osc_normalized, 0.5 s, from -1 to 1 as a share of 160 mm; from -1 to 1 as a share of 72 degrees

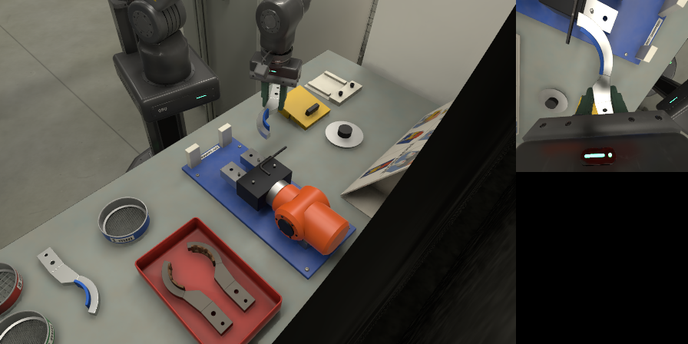R 460 134 139, 0 0 -100, -75 -67 0, 30. Base. Camera 1059 -277 723, -55 34 -76, 51 86 2

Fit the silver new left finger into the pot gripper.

[0.042, -0.141, 0.040, 0.003, 0.002, -0.363, 0.58, 0.000, 0.000, 0.000]
